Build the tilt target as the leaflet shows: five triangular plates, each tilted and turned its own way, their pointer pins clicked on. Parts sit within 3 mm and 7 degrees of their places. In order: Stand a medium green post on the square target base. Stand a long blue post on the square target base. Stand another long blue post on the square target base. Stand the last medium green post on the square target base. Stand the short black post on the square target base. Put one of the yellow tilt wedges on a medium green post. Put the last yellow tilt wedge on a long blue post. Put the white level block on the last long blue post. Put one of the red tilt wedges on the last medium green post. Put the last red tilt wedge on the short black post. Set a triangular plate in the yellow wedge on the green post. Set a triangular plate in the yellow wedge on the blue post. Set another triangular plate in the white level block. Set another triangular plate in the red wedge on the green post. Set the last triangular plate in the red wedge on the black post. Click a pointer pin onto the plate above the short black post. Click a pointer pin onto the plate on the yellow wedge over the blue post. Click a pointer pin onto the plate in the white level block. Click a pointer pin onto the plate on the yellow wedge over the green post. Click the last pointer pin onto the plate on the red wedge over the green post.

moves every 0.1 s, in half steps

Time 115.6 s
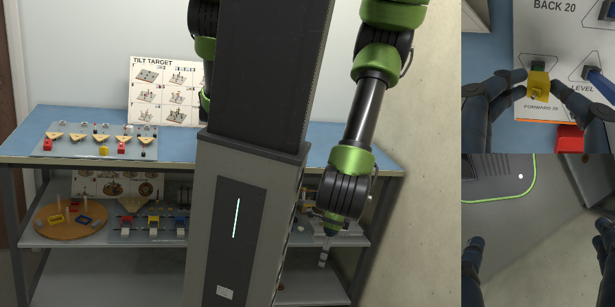C525 R598688500507598519535479591126t500425646i512574647m488574647e571600430 L530644658500600501599500512025t500521646i512479646m488479647e499611574

Li500495500m500495500
Li500497500
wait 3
L499498497
hold
hold
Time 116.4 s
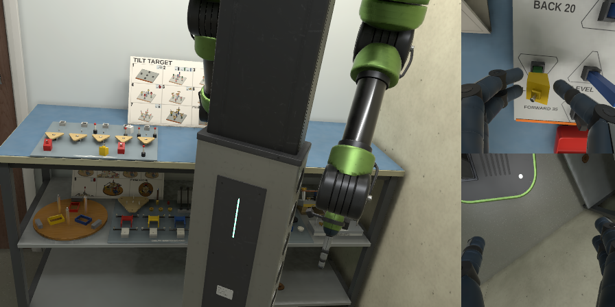C525 R598688500507598519535479591126t500425646i512574647m488574647e571600430 L530644658500600501599500512036t500527646i512474646m488474647e499611574

L499488497
L498474496
L496448495
L490428494
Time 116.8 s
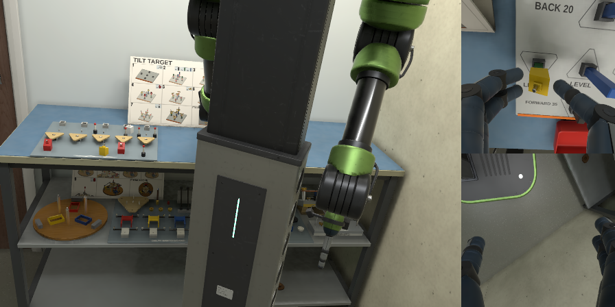C525 R598688500507598519535480591126t500425646i512574647m488574647e571600430 L530638658500600501599500512036t500527646i512474646m488474647e499610575

L470410483505500496500
L447406471510498492500
L420420454516492486500
L403438443521486482500
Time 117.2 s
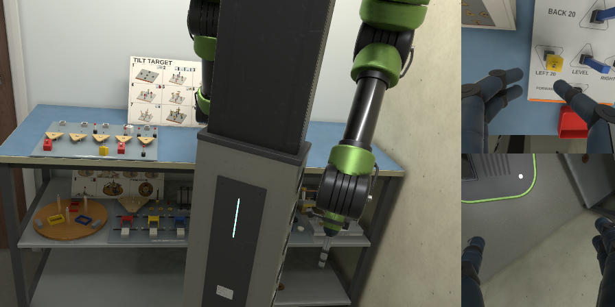C525 R598689500507598519535480591126t500425646i512574647m488574647e571600430 L521623653505600508599494515036t500527646i512474646m488474647e495612573

L393462434523478482500
L389476429523472482500
L387490428522468483500
L388496426522468483500
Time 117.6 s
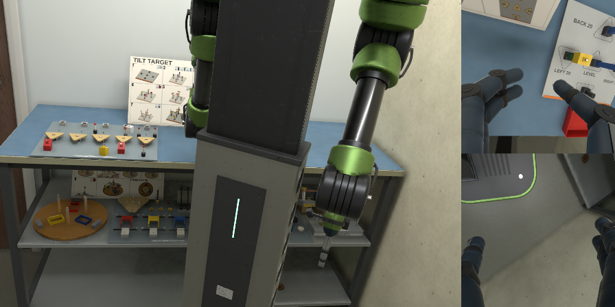C525 R598688500507598519535479591126t500425646i512574647m488574647e571600430 L504619643513597522595481527036t500527646i512474646m488474647e487619556

L391504426520468487500
L391508426516468489500
L393512427514466492500
L393514427513466494500
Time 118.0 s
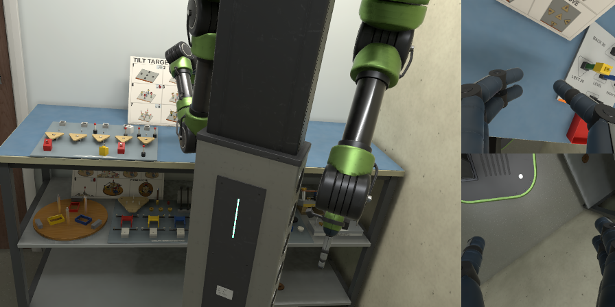C525 R598688499507598519535479591126t500425646i512574647m488574647e571600430 L482620629514592537584469544036t500527646i512474646m488474647e487623537

L395518426511466498500
L395520426507466500500
L395522426503466502500
L395526426501466503500
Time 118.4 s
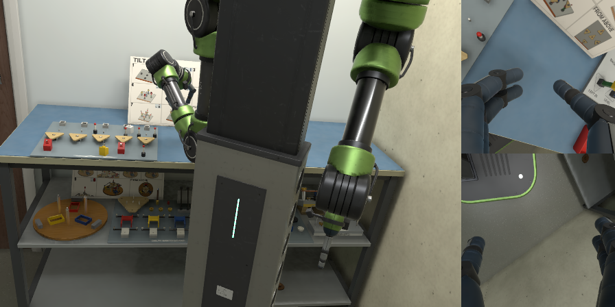C525 R598688499507598519535479591126t500425646i512574647m488574647e571600430 L463624615507589544574466558036t500527646i512474646m488474647e493623524

L397526427497466505500
L397528427492466505500
L398530426488466504500
L397530427483466504500
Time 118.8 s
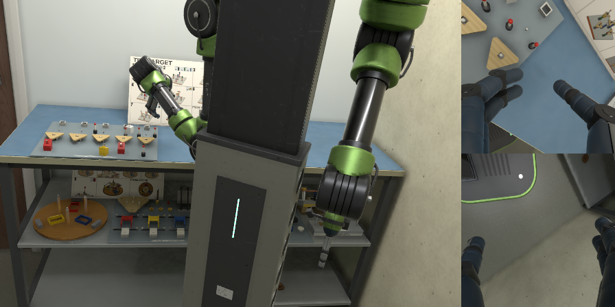C525 R598688499507598519535479591126t500425646i512574647m488574647e571600430 L447628604498591542562468572036t500527646i512474646m488474647e498623522

L400532427480466502500
L399532428478466500500
L398534426476466497500
L398536426473466494500
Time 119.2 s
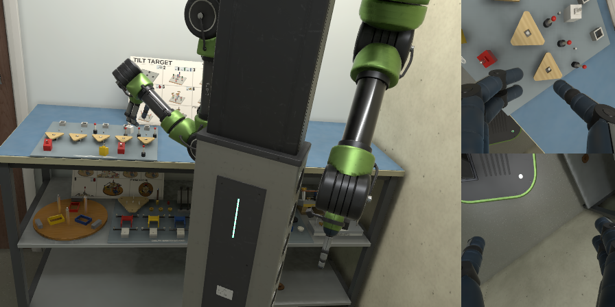C525 R598688499507598519535479591126t500425646i512574647m488574647e571600430 L430633591491595530546477586036t500527646i512474646m488474647e496623525

L398536426470466491500
L401536428469468490500
L409536430470474488500
L421536438473482487500
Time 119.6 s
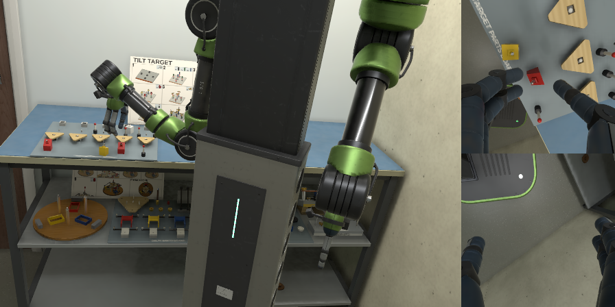C525 R597688499507598519535479591126t500425646i512574647m488574647e571600430 L411641575494599510526492596036t500527646i512474646m488474647e486623529

L439532451477490488500
L456528465482494491500
L477518481
L491508492494498498500
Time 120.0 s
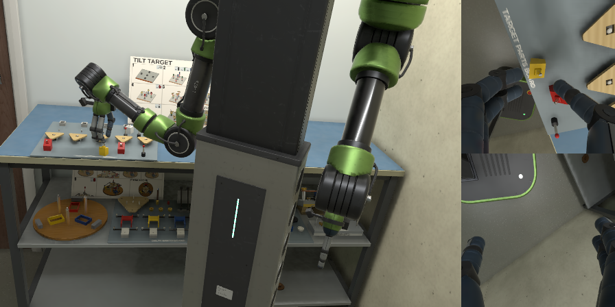C525 R597688499507598519535479591126t500425646i512574647m488574647e571600430 L404646569500600501522499598036t500527646i512474646m488474647e477622531

L499500497
hold
hold
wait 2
L503500502
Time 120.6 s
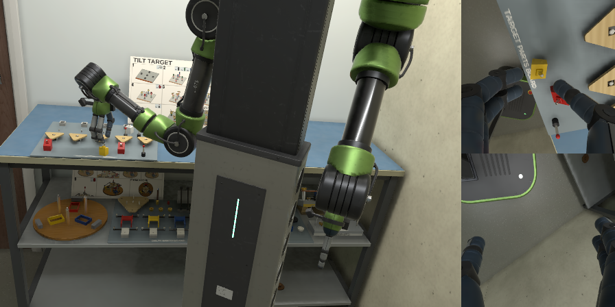C525 R597688499507598519535479591126t500425646i512574647m488574647e571600430 L403646569500600500522500598036t500527646i512474646m488474647e477622531

hold
hold
hold
L500516500
L499536502500502500500
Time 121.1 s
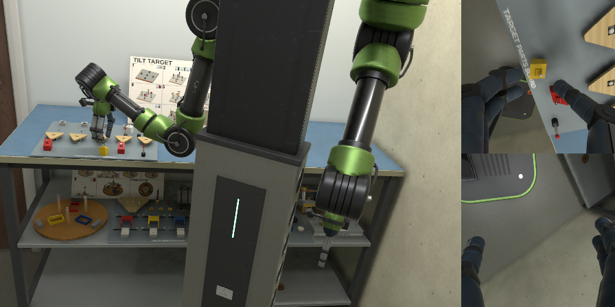C525 R597688499507598519535479591126t500425646i512574647m488574647e571600430 L404646569500600500522500598036t500527646i512474646m488474647e477622531

L499554502
L500560500
L500550500
L503534499
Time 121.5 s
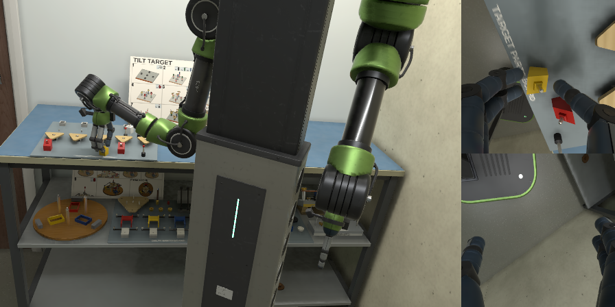C525 R597688499507598519535479591126t500425646i512574647m488574647e571600430 L403656570500600500523500597036t500527646i512474646m488474647e479623531

hold
hold
L500500500
Lt500495500i500504500m500504500
Lm500505500
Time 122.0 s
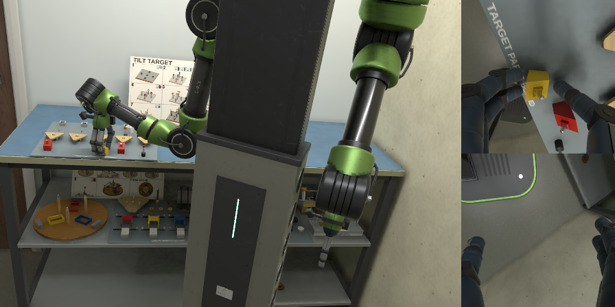C525 R597688499507598519535479591126t500425646i512574647m488574647e571600430 L403658570500600500523500597035t500527646i512475646m488475647e480623531

Lt500495500i500504500m500505500
Lt500494500i500504500m500505500
Lt500495500i500504500m500505500
Lt500494500i500504500m500505500
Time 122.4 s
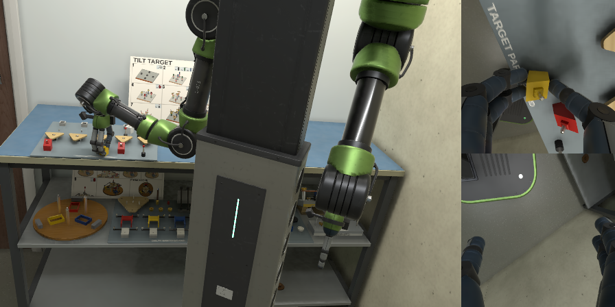C525 R597688499507598519535479591126t500425646i512574647m488574647e571600430 L403658570500600500523500597023t500520646i512480646m488480647e480623531

Lt500499500i500504500m500501500
Lt500497499i500501500m500503499
Lt500492497i500504499m500506498
Lt500488495i500507497m500509497
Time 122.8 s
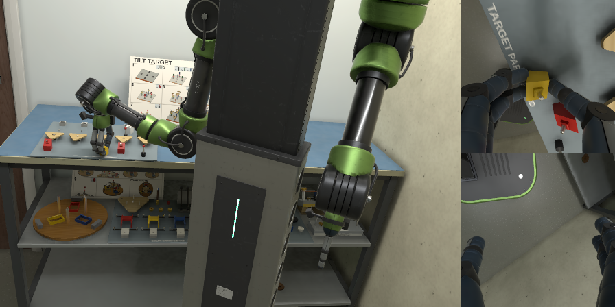C525 R597688499507598519535479591126t500425646i512574647m488574647e571600430 L403658570500600500523500597020t500518646i512481647m488481647e480623531

Lt500487495i500509497m500510497
Li500510497m500511497
Lm500511496
hold
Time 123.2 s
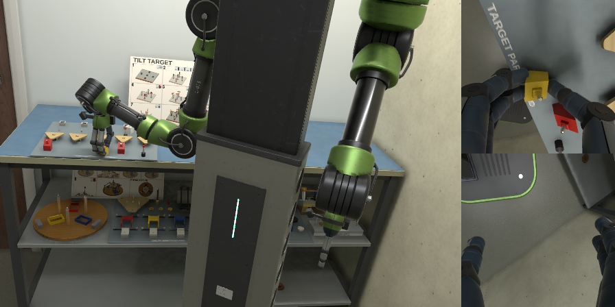C525 R597688499507598519535479591126t500425646i512574647m488574647e571600430 L403658570500600500523500597019t500517645i512481646m488481647e480623531

hold
L502488501
L503480499503500502500
L503474499509500508500
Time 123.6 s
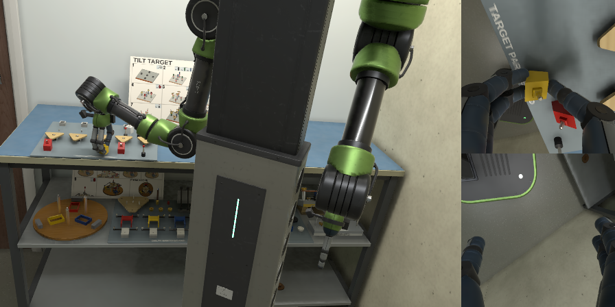C525 R597688499507598519535479591126t500425646i512574647m488574647e571600430 L403656570499600501523499597019t500517645i512481647m488482647e480623531

L504474500515500517500
L508470503523502524500
L513462506528506530500
L517458511532510532500
